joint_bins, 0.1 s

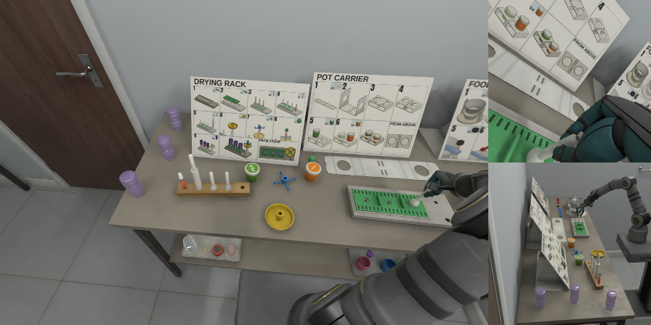R joints 57 27 6 100 41 27 -64, 426 -350 108, 2 2 -100, 94 -35 1, 0, tips 13 31 104, 13 49 105, 6 38 53. Torso joints 532. Base. Head 5 50. Camera 16 165 680, 64 6 -77, 9 -100 0

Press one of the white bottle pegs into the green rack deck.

128 129 128 128 128 127 127 0 128 128 128 128 128 128 128 128 128 128 128 128 128 128 128
